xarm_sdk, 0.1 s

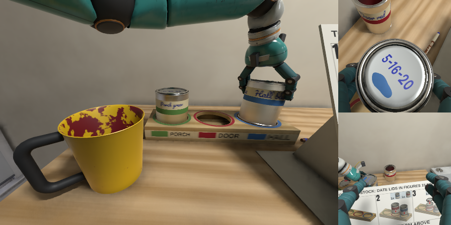R 498 -276 361, 88 33 -34, 35 -94 1, 112, tips 0 -65 145, 12 64 146, -12 64 147. L 652 -36 134, 39 -28 -88, -58 -82 0, 94, tips 0 56 146, 12 -54 147, -12 -55 147. Base. Head 28 22. Camera 190 44 214, 82 44 -37, 47 -88 0
right.set_servo_cartesian([498.5, -275.7, 361.4, 178.2, -70.1, 22.3])
right.set_gripper_position(753)
right.move_thumb(0.0, -64.6, 145.5)
right.move_index(11.5, 64.1, 146.5)
right.move_middle(-11.5, 64.1, 146.6)
left.set_servo_cartesian([651.6, -36.2, 134.0, 179.7, -28.8, -35.1])
left.set_gripper_position(632)
left.move_thumb(0.0, 56.3, 145.9)
left.move_index(11.5, -54.1, 146.9)
left.move_middle(-11.5, -55.0, 146.7)
base.move(0.0, 0.0, 0.0)
head.move(28.1, 22.0)

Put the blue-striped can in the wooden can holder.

right.set_servo_cartesian([498.2, -275.8, 361.8, 178.2, -70.1, 22.3])
right.move_thumb(0.0, -64.8, 145.4)
right.move_index(11.5, 64.2, 146.0)
right.move_middle(-11.5, 64.2, 146.1)
left.set_servo_cartesian([646.1, -31.7, 127.3, 179.7, -32.1, -35.1])
left.set_gripper_position(531)
left.move_thumb(0.0, 27.6, 144.7)
left.move_index(11.5, -29.5, 145.9)
left.move_middle(-11.5, -28.5, 145.9)
base.move(0.1, -0.2, 0.0)
